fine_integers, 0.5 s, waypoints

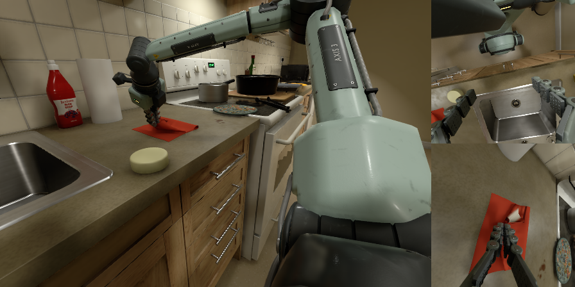R 611 -463 951, 48 -43 -76, -3 -88 47, 2. L 334 -8 1147, 0 0 -100, 0 100 0, 116. Camera 119 -78 1119, 50 -77 -39, -84 -55 0
61078,-46279,95123,25688,1292,6731,166,33359,-757,114681,-18,31408,-19,11600

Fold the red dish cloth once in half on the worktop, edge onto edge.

61300,-44968,94745,26040,1151,6855,4180,33356,-757,114681,-18,31411,-24,11600
